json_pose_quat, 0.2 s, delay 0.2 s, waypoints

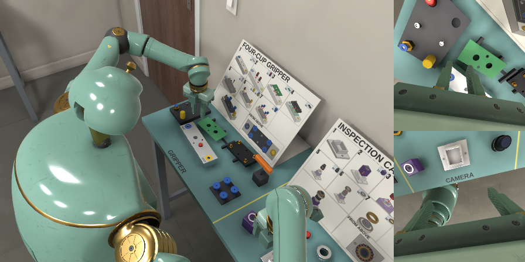R 375 -333 996, -1 0 -100, 0 -100 0, 110. L 529 289 875, 0 -1 -100, 44 -90 1, 28. Base. Camera 30 -563 1828, 34 59 -73, 87 -50 0
{"right": {"position": [0.375, -0.333, 0.996], "rotation": [0.001, -1.000, 0.000, 0.007], "gripper": 0.110}, "left": {"position": [0.529, 0.289, 0.875], "rotation": [0.005, 0.975, 0.224, 0.000], "gripper": 0.028}, "base": [0.000, 0.000, 0.000]}

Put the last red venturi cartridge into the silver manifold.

{"right": {"position": [0.376, -0.333, 0.996], "rotation": [0.000, -1.000, 0.000, 0.000]}, "left": {"position": [0.554, 0.338, 0.877], "rotation": [0.002, 0.975, 0.223, 0.003]}}
